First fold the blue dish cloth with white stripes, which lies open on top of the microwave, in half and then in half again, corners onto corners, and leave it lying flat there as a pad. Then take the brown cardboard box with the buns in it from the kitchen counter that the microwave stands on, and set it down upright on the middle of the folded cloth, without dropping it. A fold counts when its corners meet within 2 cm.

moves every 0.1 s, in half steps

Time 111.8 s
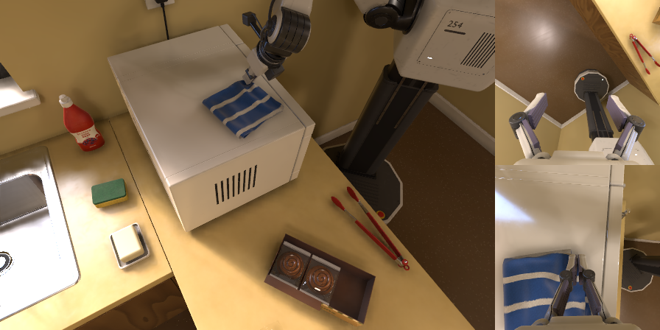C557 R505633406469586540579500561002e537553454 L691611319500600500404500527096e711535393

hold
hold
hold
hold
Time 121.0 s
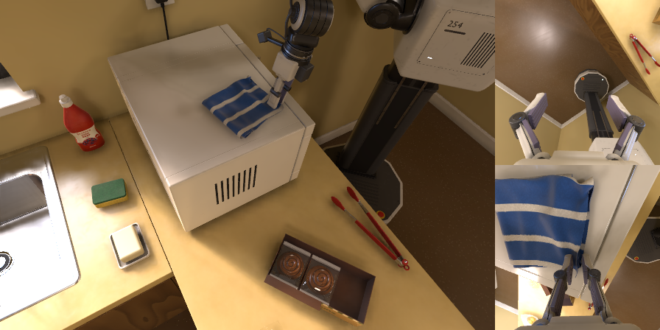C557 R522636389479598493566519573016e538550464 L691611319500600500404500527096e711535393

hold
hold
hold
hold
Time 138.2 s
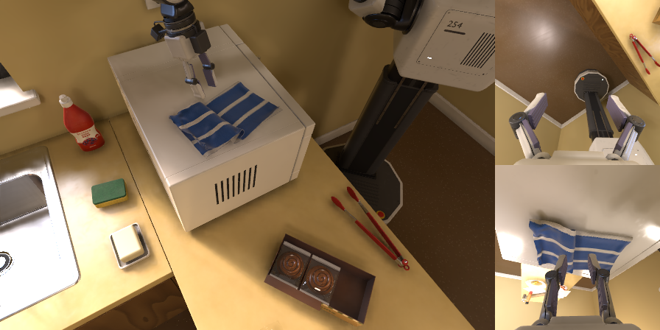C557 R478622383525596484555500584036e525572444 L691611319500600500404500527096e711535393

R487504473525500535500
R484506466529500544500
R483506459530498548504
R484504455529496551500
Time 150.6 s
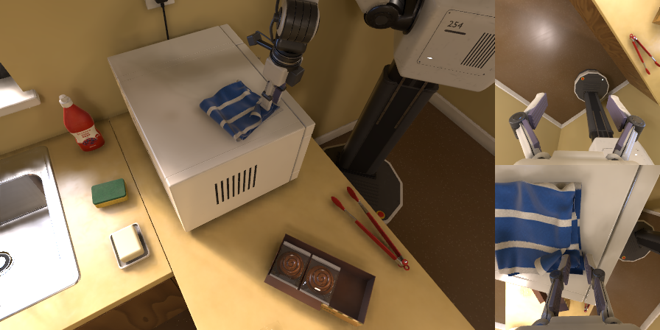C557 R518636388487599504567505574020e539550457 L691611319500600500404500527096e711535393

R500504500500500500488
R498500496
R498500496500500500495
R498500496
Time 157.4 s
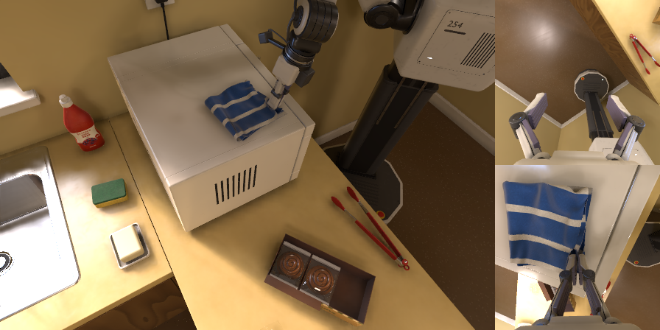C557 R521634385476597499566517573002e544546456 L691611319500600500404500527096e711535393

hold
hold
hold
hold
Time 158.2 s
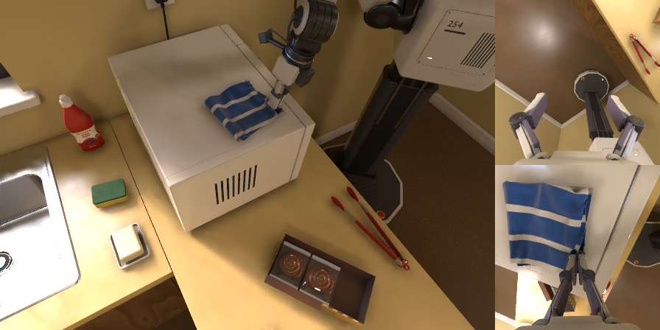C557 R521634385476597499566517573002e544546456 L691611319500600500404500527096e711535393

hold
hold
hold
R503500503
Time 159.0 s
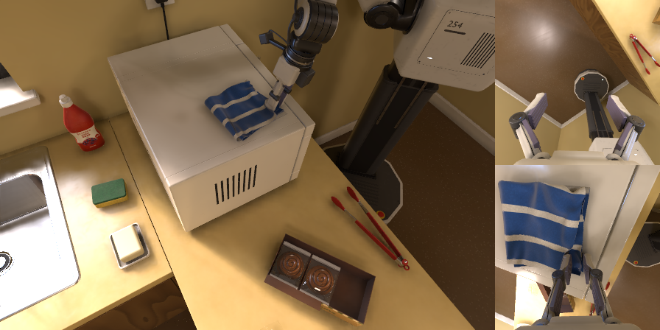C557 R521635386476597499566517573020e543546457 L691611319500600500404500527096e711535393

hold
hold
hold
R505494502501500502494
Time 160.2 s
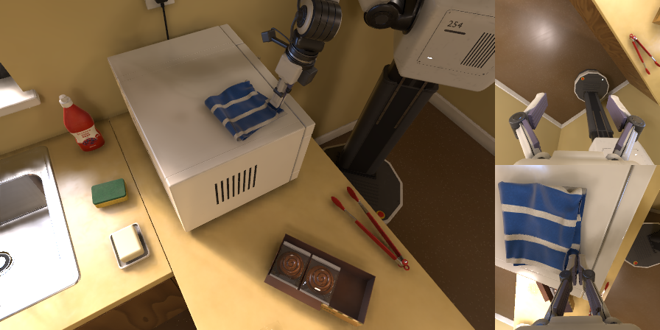C557 R522635387475597500566517573002e544545457 L691611319500600500404500527096e711535393

hold
hold
hold
R504496500
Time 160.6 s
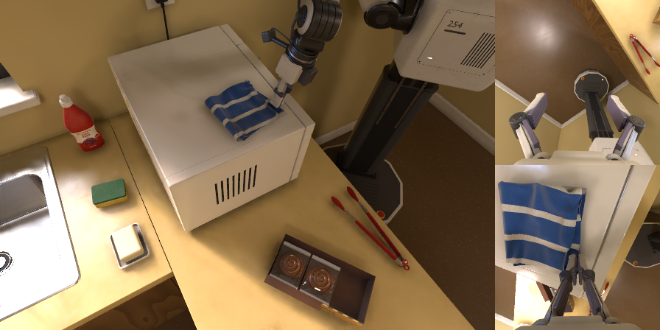C557 R522635387475597500566517573002e544545457 L691611319500600500404500527096e711535393

R509494494
R513494490
R515496489
R511498491
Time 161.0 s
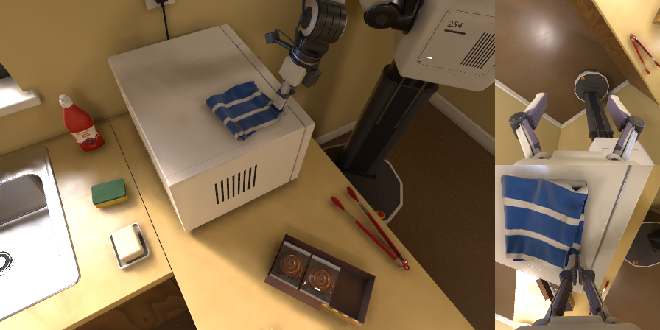C557 R525634385475597500566517573002e547544454 L691611319500600500404500527096e711535393

hold
hold
hold
hold
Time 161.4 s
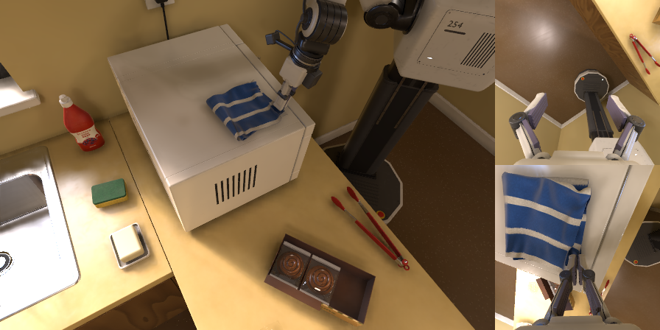C557 R524634384475597500566517573002e547544454 L691611319500600500404500527096e711535393

hold
R505500502496502512500
R506504504493504525500
R509504505491504530500
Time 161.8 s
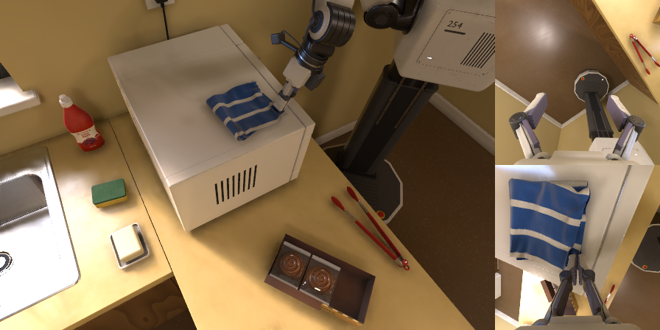C557 R525635385465594497565527571002e549542453 L691611319500600500404500527096e711535393

R510502504490502528512
R511500506494502517500
R511498511499502507512
R510494513502500499500
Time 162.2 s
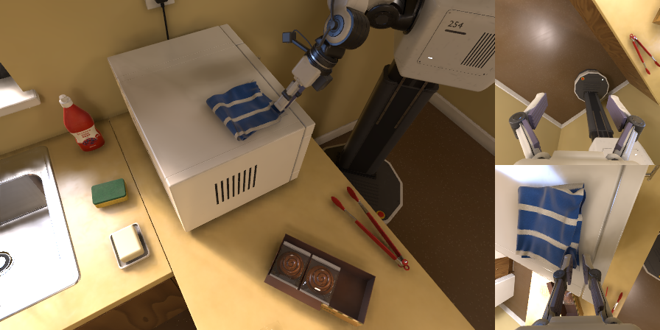C557 R527635386455589495563536569017e554540452 L691611319500600500404500527096e711535393

R510490513506500493505
R507478508510500487500
R504466500513500484503
R500464489511506485500
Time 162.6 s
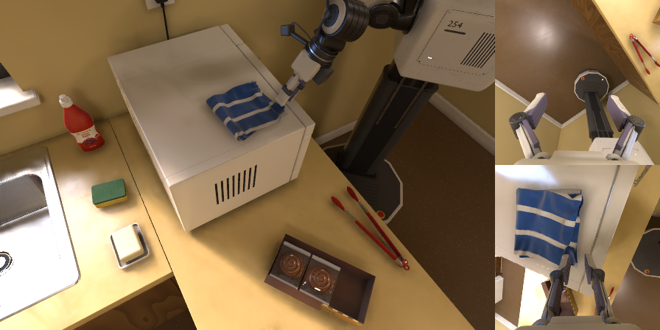C557 R527630387463593501566525571025e554539453 L691611319500600500404500527096e711535393

R494472479509514485500
R489482472507522486500
R485492469507524486503
R487500473506522489500
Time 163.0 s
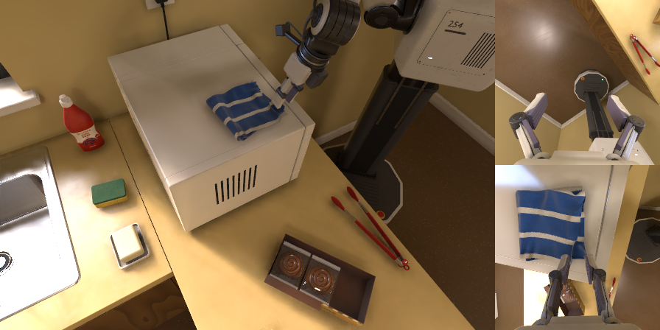C557 R525627380474596511578514561028e556540445 L691611319500600500404500527096e711535393

R489504479505518491500
R495502489502510495500
hold
hold
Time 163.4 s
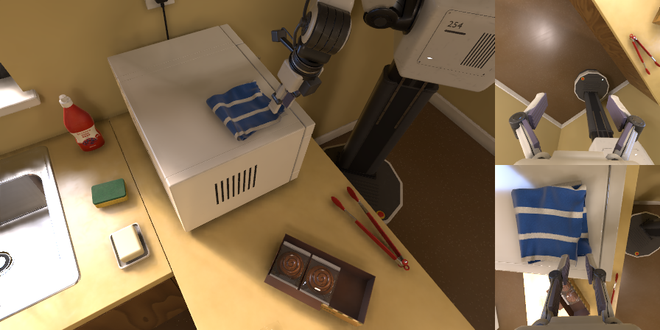C557 R523628378478596515582510557028e555543440 L691611319500600500404500527096e711535393

hold
R502512499498504501494
R500524496500506500492
R500528496500506500500
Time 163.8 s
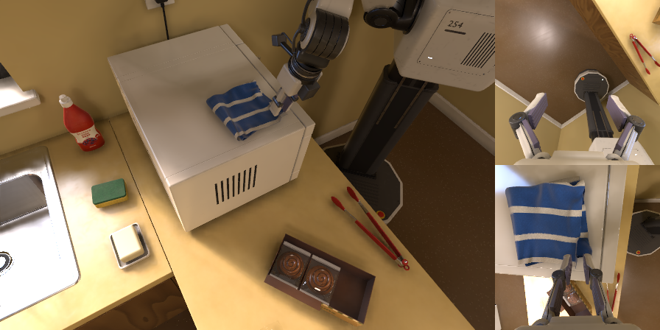C557 R523631377479596515583510554020e554544438 L691611319500600500404500527096e711535393

R501520497
R503510501
hold
hold
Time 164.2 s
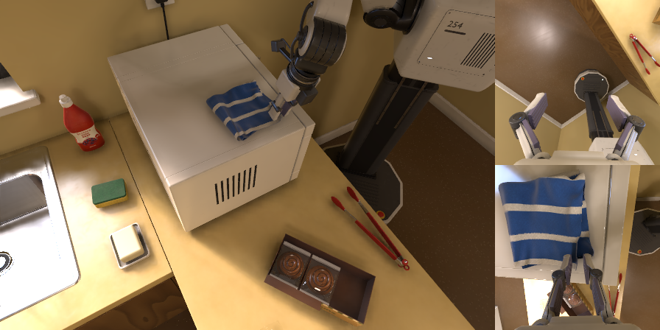C557 R523634377479597515584510554020e554545437 L691611319500600500404500527096e711535393

R503498503500500500492
hold
hold
hold
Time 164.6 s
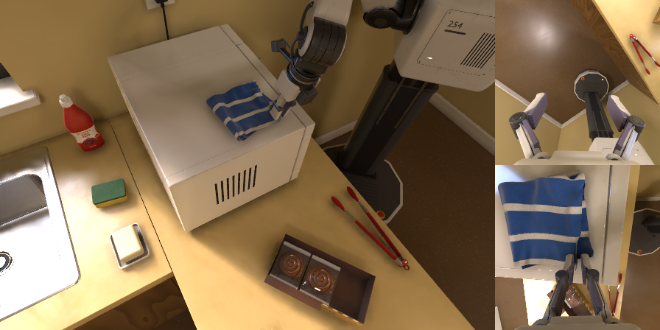C557 R523634377479597515584510554012e554545437 L691611319500600500404500527096e711535393

R503496501501500502495
hold
hold
hold
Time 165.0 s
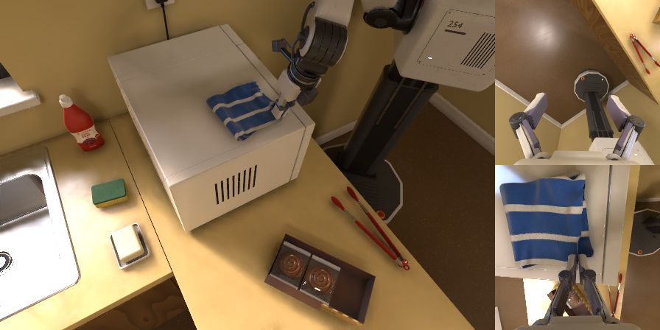C557 R523634377478596515584511554004e554545436 L691611319500600500404500527096e711535393

R502500504500500500495
hold
hold
R503496501
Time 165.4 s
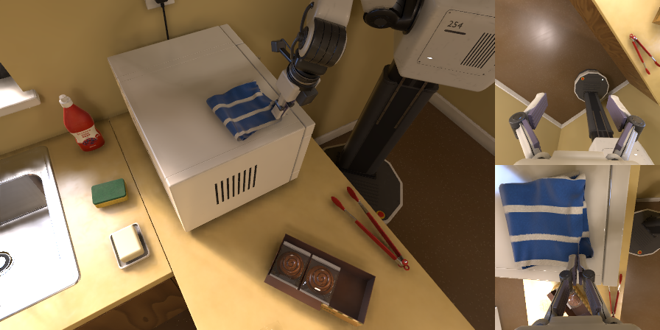C557 R523634377478596516584510554002e554545436 L691611319500600500404500527096e711535393

hold
R503496503
R505494507
R509490511
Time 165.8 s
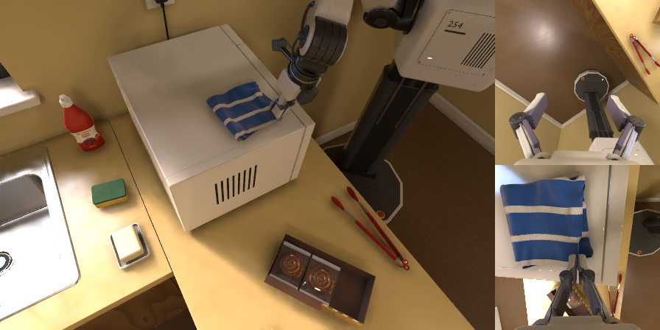C557 R523633377478596516584510554002e554545437 L691611319500600500404500527096e711535393

R511490515497496503500
R511494517494490507500
R511496517494486511500
R511498515495484513500
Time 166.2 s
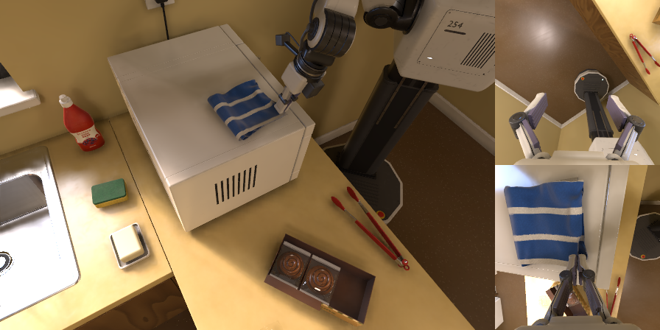C557 R525632380472595510579517559002e555542442 L691611319500600500404500527096e711535393

R511500511496486510500
hold
hold
hold
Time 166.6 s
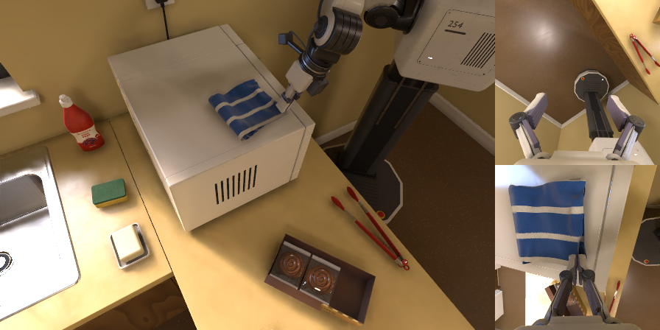C557 R526633381468595508575520562002e556541444 L691611319500600500404500527096e711535393

hold
hold
R502498504
hold
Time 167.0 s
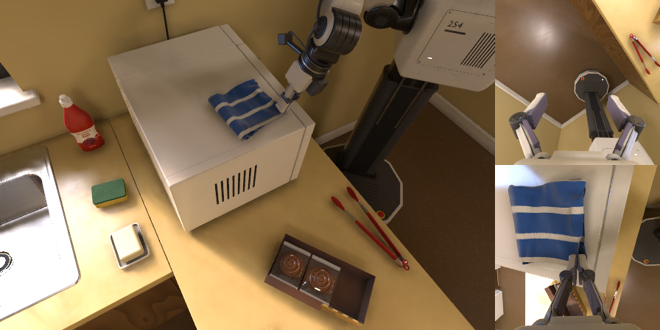C557 R526633381468595508575520562002e555541444 L691611319500600500404500527096e711535393

R501498502
hold
hold
hold
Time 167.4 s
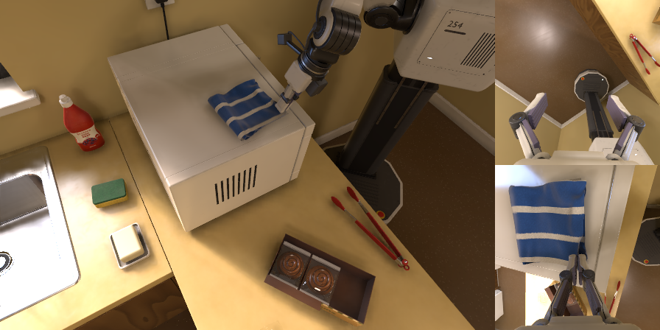C557 R525633381468595508575520562002e555541444 L691611319500600500404500527096e711535393

hold
hold
R504502505493500509500
R504506505487500516500
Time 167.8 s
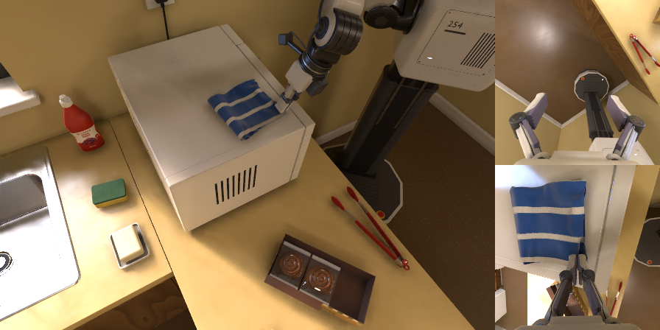C557 R525634381465593505575525562002e555541445 L691611319500600500404500527096e711535393

R507508506485498517500
R507504506486498514512
R510502509491500510500
R513500512
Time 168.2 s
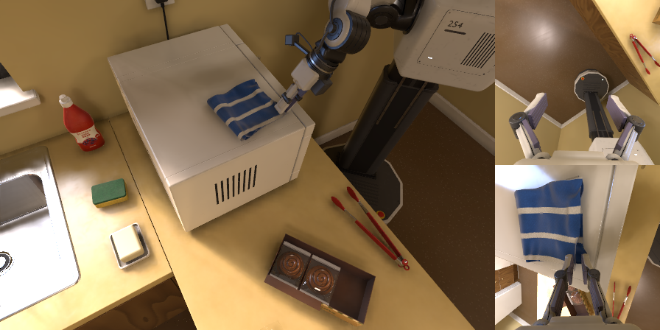C557 R527635382457590498572536560014e556539447 L691611319500600500404500527096e711535393

R516498513
R516498513
R513496512502500499500
R513494512508502499503
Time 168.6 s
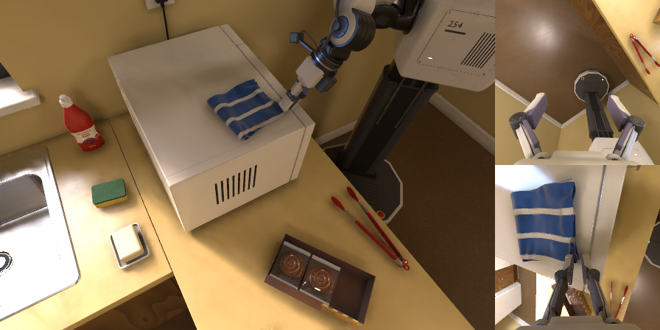C557 R529634385457590499572535560014e558538449 L691611319500600500404500527096e711535393

R511484511516504496500
R508474510523504493506
R505464513527504487500
R504462516528504484500
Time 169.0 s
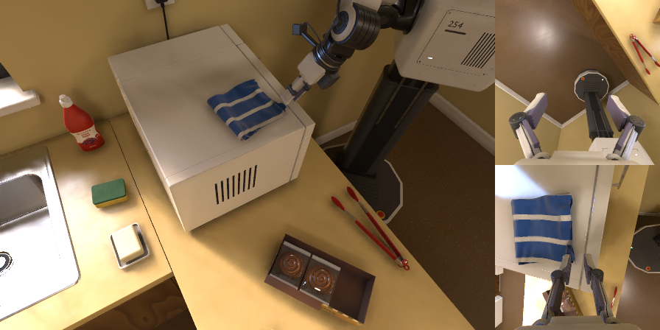C557 R530630386461591512575523562023e562537445 L691611319500600500404500527096e711535393

R503472512520502490500
hold
R503498503502500499500
hold
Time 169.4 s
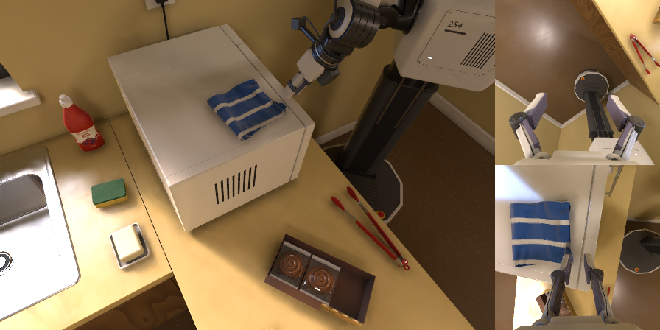C557 R531627388466592520576514563023e562537444 L691611319500600500404500527096e711535393

hold
R492502490488500498497
R482506477476502495495
R479512474475502493500
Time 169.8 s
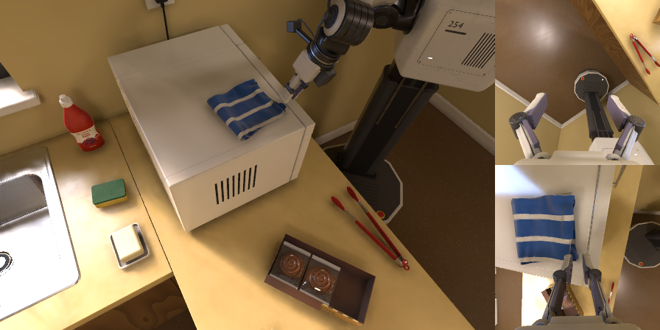C557 R528628384469594512577518561018e559538446 L691611319500600500404500527096e711535393

R482516477481500495500
R489520485
R496520491
R500518496498500501500
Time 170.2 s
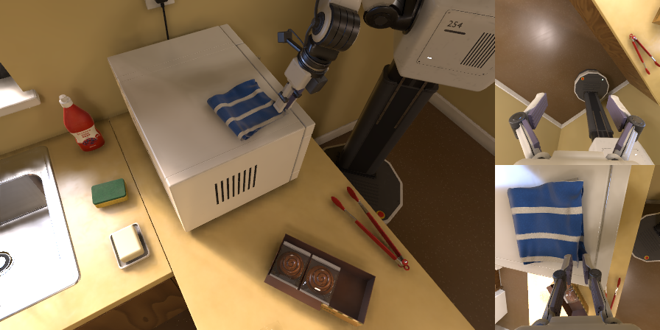C557 R526632381470595506577520560018e555541446 L691611319500600500404500527096e711535393

R502514499498500501491
R503508503
R504504505
R504500505
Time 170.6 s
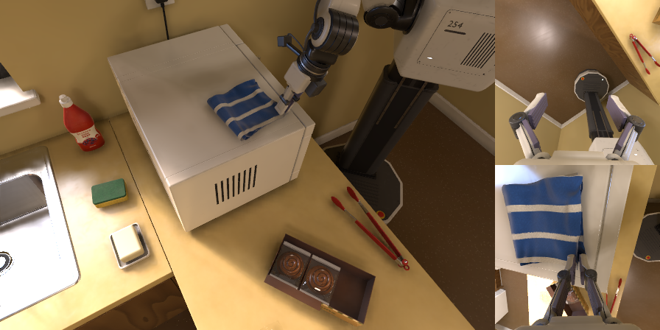C557 R526634381470595505577521560007e554541445 L691611319500600500404500527096e711535393

hold
hold
R503498501500500500495
hold
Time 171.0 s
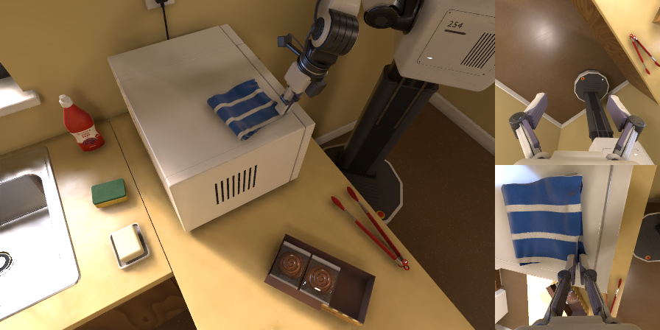C557 R526634381470595505577521560002e554541445 L691611319500600500404500527096e711535393

hold
hold
hold
R503496503
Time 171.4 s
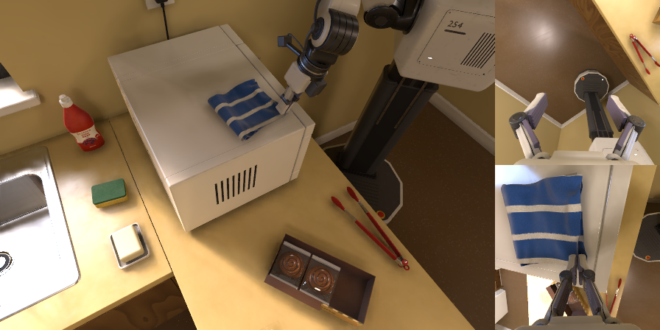C557 R526634381470595505577521560002e554541445 L691611319500600500404500527096e711535393

R504496505
R506494510499500503500
R508494514498498505500
R511494515494492511500
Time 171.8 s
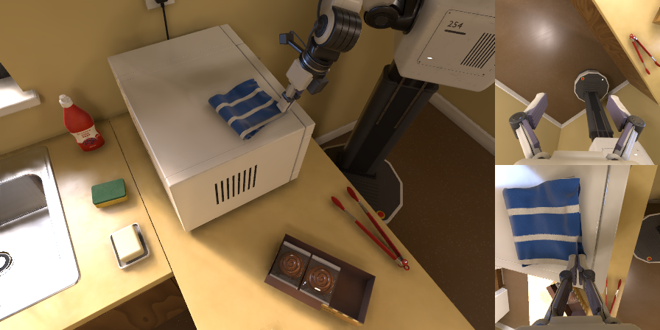C557 R527634383468595504576523561002e554541447 L691611319500600500404500527096e711535393

R511496515492488516500
R508498510492492512500
hold
hold
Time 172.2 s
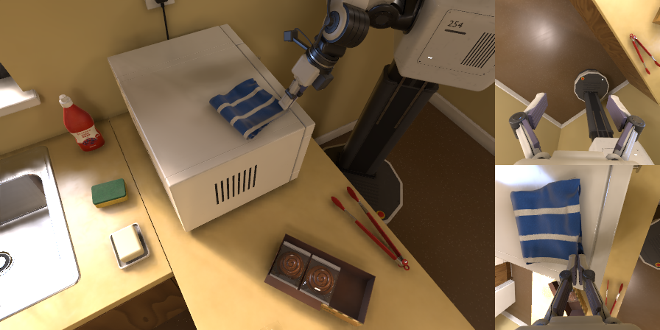C557 R528634384461592498571531563002e555539450 L691611319500600500404500527096e711535393

hold
hold
hold
hold
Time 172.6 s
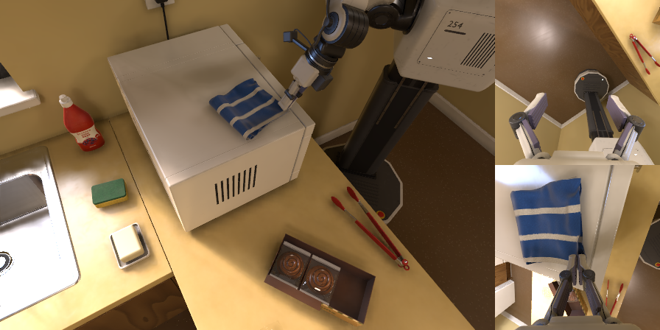C557 R528634384462592498571531563002e555539450 L691611319500600500404500527096e711535393

hold
hold
hold
hold
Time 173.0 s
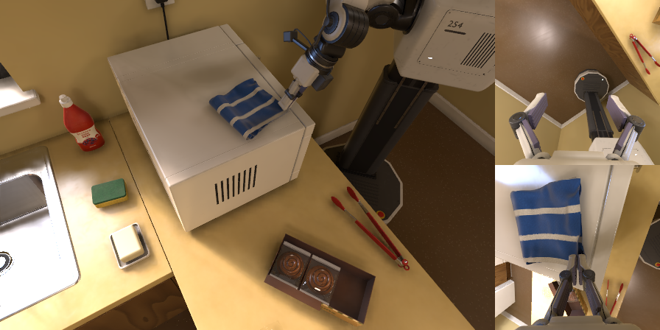C557 R528634384462592498571531563002e555539450 L691611319500600500404500527096e711535393

hold
hold
hold
hold
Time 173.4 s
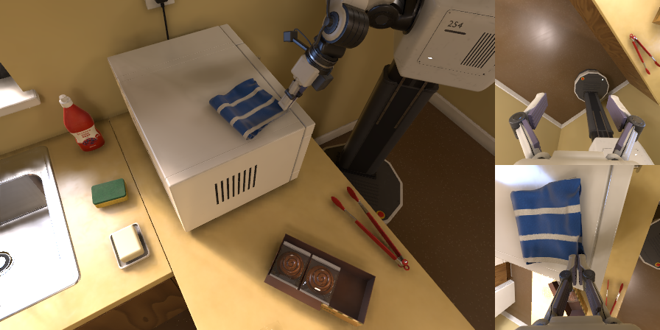C557 R528634384462592498571531563002e555539450 L691611319500600500404500527096e711535393

hold
hold
hold
hold
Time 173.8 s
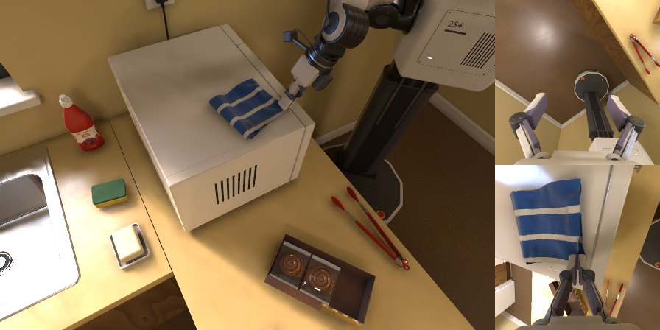C557 R528634384462592498571531563002e555539450 L691611319500600500404500527096e711535393

hold
hold
hold
hold
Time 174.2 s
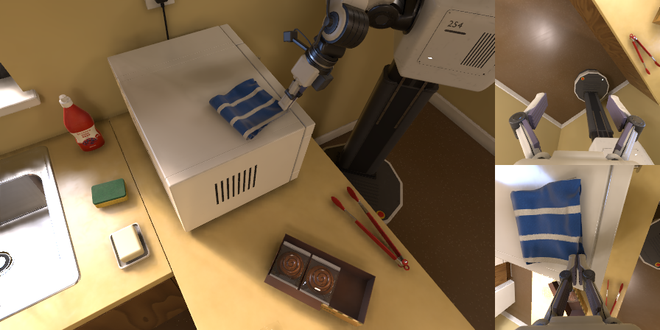C557 R528634384462592498571531563002e555539450 L691611319500600500404500527096e711535393

hold
hold
hold
hold
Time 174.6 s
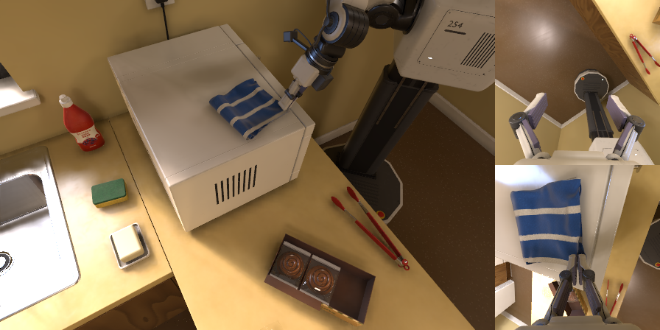C557 R528634384462592498571531563002e555539450 L691611319500600500404500527096e711535393

hold
hold
hold
hold
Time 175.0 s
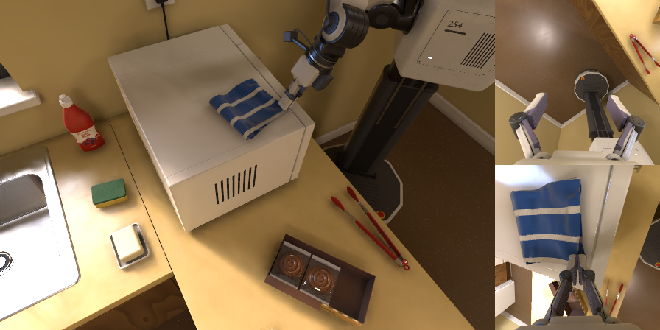C557 R528634384462592498571531563002e555539450 L691611319500600500404500527096e711535393

hold
hold
hold
hold
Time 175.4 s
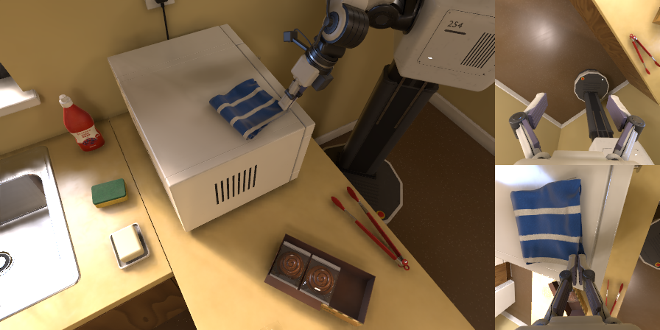C557 R528634384462592498571531563002e555539450 L691611319500600500404500527096e711535393

hold
hold
hold
hold
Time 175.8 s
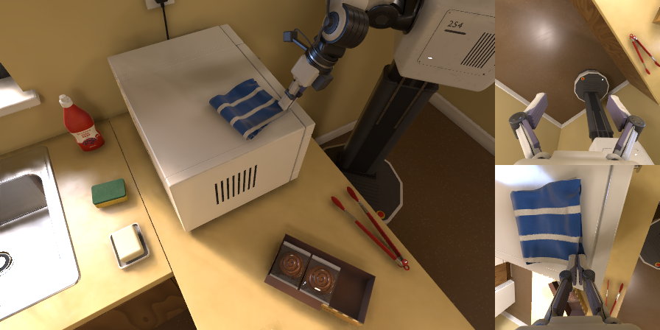C557 R528634384462592498571531563002e555539450 L691611319500600500404500527096e711535393

hold
hold
hold
hold
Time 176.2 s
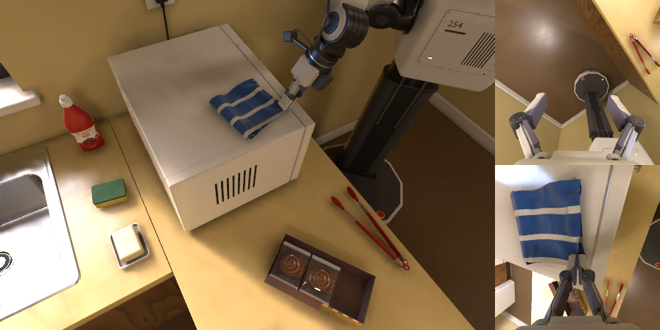C557 R528634384462592498571531563002e555539450 L691611319500600500404500527096e711535393

hold
hold
hold
hold
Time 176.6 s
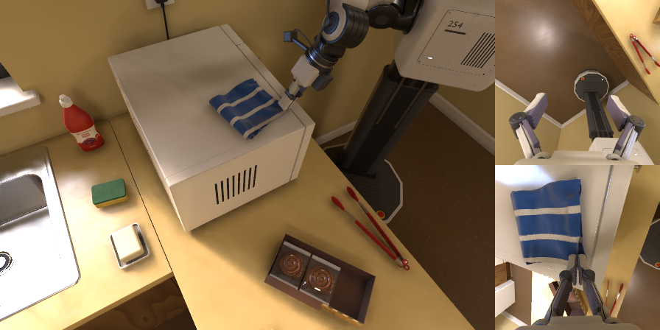C557 R528634384462592498571531563002e555539450 L691611319500600500404500527096e711535393

hold
hold
hold
hold
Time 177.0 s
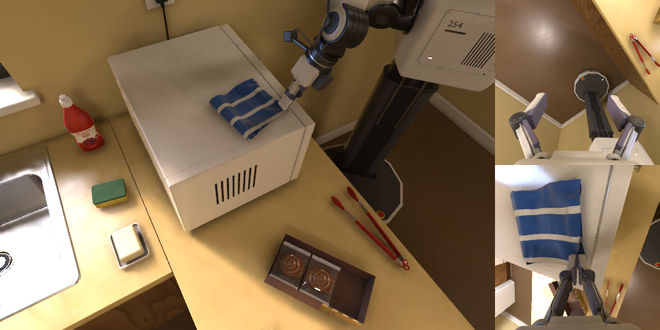C557 R528634384462592498571531563002e555539450 L691611319500600500404500527096e711535393

hold
hold
hold
hold
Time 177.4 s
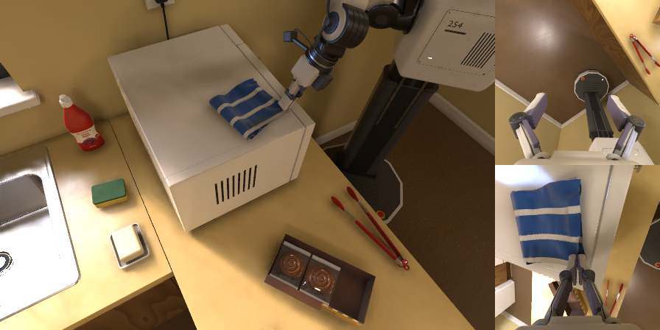C557 R528634384462592498571531563002e555539450 L691611319500600500404500527096e711535393

hold
hold
R503500503502498499500
R504502505503496497512
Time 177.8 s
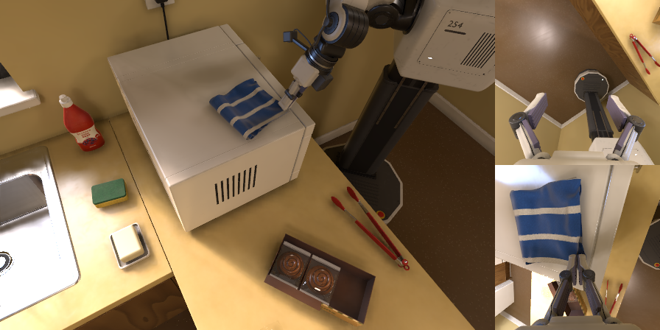C557 R528634384462592499571530564002e555539450 L691611319500600500404500527096e711535393

R504502505503496497500
R506496504503498497500
R503484503506498489500
R499474498507498480494
